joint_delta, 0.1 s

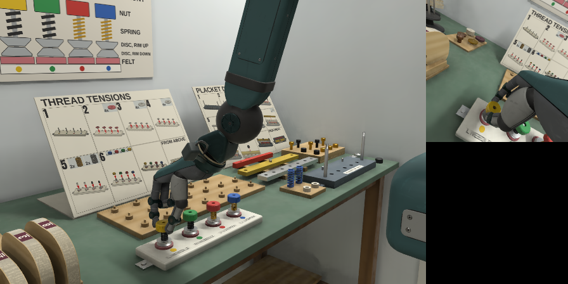R joints -21 37 127 -25 24, 517 206 60, 1 27 -96, 100 3 2, 10, tips 15 29 124, 18 64 125, 7 45 63. Torso joints 654. Camera -17 574 341, 72 -66 -20, -68 -74 0

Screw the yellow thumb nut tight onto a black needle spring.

R505502509480536490t507522492i501479492m500500500
